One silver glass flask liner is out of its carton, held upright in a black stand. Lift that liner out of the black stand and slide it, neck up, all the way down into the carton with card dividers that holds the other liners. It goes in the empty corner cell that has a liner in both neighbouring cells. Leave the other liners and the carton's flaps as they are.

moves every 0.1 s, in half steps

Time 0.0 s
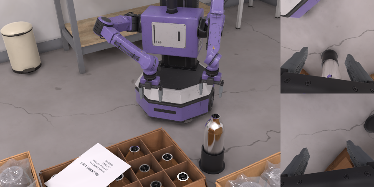C533 R499759630500600500594500467094e440674682 L579764640500600500594500467094e587630668

hold
L496500499499500502500
L484504497498504506500
L463510490495508515500
L436514483489512526500
L410514472482512536500
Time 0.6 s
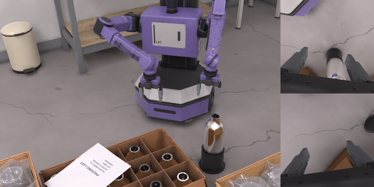C533 R499759630500600500594500467094e440674682 L573766639492600497593506463094e591632665

L391508461475514544500
L380496449466510550500e580546451
L381482435457504551500e598558448
L397468419451494547500e608572450
L422458404447484539500e616586457
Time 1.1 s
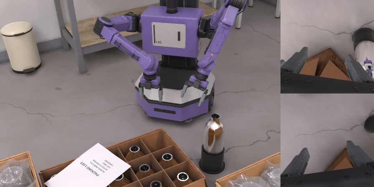C533 R499759630500600500594500467094e440674682 L548765627458587474584527453094e608642654

L460452394446472528500e619598466
L501454391451462515500e616606480
L541462396459452503500e613612491
L577474408471446492500e603610507
L603490427482444484500e592604516
